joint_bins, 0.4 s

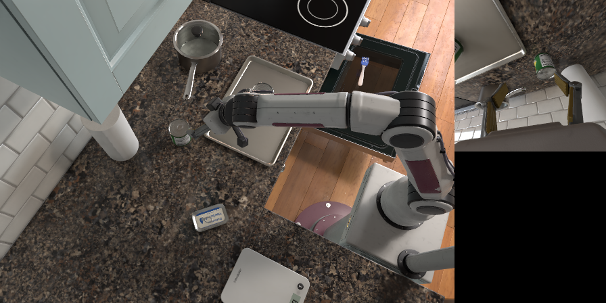R joints -14 29 83 -23 40 41, 704 97 147, 54 -13 -83, 22 97 -1, 114. Camera 419 516 1083, 17 -35 -92, -89 -45 1

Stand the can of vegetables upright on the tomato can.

123 156 95 129 132 126 202
